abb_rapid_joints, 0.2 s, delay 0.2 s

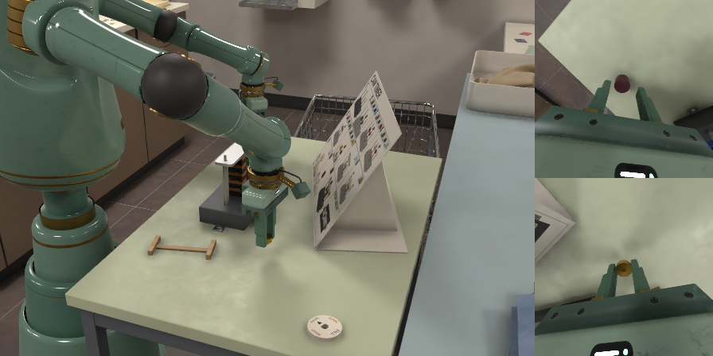R joints 82 55 -116 99 -123 67 -108, 411 -315 44, 0 0 -100, -64 -77 0, 25. L joints 61 34 -78 79 93 -93 -99, 496 213 48, 0 0 -100, 14 -99 0, 46. Torso joints 411. Base. Camera 189 -1278 662, 20 87 -44, 97 -23 0
T_ROB_R: MoveAbsJ [81.9,54.6,-115.6,99.4,-122.8,66.7,-107.9], vmax, fine, tool0;
T_ROB_R: g_MoveTo 25.5;
T_ROB_L: MoveAbsJ [61.1,33.9,-78.0,79.1,92.5,-93.4,-99.2], vmax, fine, tool0;
T_ROB_L: g_MoveTo 45.6;
Set_torso [411.1];
Set_base [0.0,0.0,0.0];

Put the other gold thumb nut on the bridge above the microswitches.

T_ROB_R: MoveAbsJ [91.9,58.5,-114.9,110.7,-122.9,77.4,-109.3], vmax, fine, tool0;
T_ROB_R: g_MoveTo 11.8;
Set_base [0.1,0.0,0.0];
